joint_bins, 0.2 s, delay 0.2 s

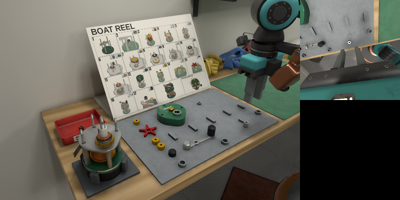R joints -7 -17 119 0 77 -131, 474 54 102, 0 0 -100, -66 -75 0, 30. Camera 579 667 409, 26 -83 -49, -96 -29 -2

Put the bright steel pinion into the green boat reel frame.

128 128 131 128 125 128 69
